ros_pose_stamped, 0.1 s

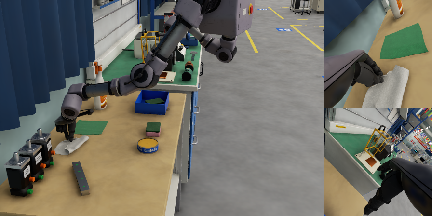R 419 -331 247, -1 -9 -100, 53 -85 7, 96, tips 15 -12 123, 26 105 124, 5 106 125, -16 106 122, -40 102 103. L 544 398 16, 2 -1 -100, -86 52 -2, 0, tips 15 -38 126, 21 -52 126, 5 -49 126, -12 -43 56, -28 -40 51. Base. Camera -453 1479 750, 41 -83 -38, -89 -45 1
right_pose: {position: {x: 0.4193, y: -0.3312, z: 0.2475}, orientation: {x: 0.961, y: 0.273, z: -0.018, w: 0.041}}
right_gripper: {position: 0.0960}
right_thumb: {thumb_x: 0.0150, thumb_y: -0.0121, thumb_z: 0.1230}
right_index: {index_x: 0.0259, index_y: 0.1055, index_z: 0.1244}
right_middle: {middle_x: 0.0050, middle_y: 0.1064, middle_z: 0.1253}
right_ring: {ring_x: -0.0161, ring_y: 0.1062, ring_z: 0.1217}
right_little: {little_x: -0.0397, little_y: 0.1020, little_z: 0.1032}
left_pose: {position: {x: 0.5438, y: 0.3976, z: 0.0161}, orientation: {x: -0.492, y: 0.871, z: -0.007, w: 0.006}}
left_gripper: {position: 0.0000}
left_thumb: {thumb_x: 0.0147, thumb_y: -0.0378, thumb_z: 0.1255}
left_index: {index_x: 0.0209, index_y: -0.0524, index_z: 0.1259}
left_middle: {middle_x: 0.0050, middle_y: -0.0493, middle_z: 0.1263}
left_ring: {ring_x: -0.0118, ring_y: -0.0427, ring_z: 0.0556}
left_little: {little_x: -0.0277, little_y: -0.0399, little_z: 0.0510}
base: {forward: 0.0000, left: 0.0000, turn_left: 0.000}

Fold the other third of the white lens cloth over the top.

right_pose: {position: {x: 0.4189, y: -0.3315, z: 0.2474}, orientation: {x: 0.961, y: 0.273, z: -0.018, w: 0.041}}
right_thumb: {thumb_x: 0.0150, thumb_y: -0.0120, thumb_z: 0.1231}
right_index: {index_x: 0.0259, index_y: 0.1054, index_z: 0.1244}
right_middle: {middle_x: 0.0050, middle_y: 0.1063, middle_z: 0.1253}
right_ring: {ring_x: -0.0161, ring_y: 0.1062, ring_z: 0.1218}
left_pose: {position: {x: 0.5406, y: 0.3967, z: 0.0171}, orientation: {x: -0.518, y: 0.855, z: -0.005, w: 0.002}}
left_gripper: {position: 0.0004}
left_thumb: {thumb_x: 0.0158, thumb_y: -0.0514, thumb_z: 0.1214}
left_index: {index_x: 0.0208, index_y: -0.0470, index_z: 0.1239}
left_middle: {middle_x: 0.0050, middle_y: -0.0432, middle_z: 0.1235}
left_ring: {ring_x: -0.0115, ring_y: -0.0419, ring_z: 0.0562}
left_little: {little_x: -0.0275, little_y: -0.0402, little_z: 0.0508}
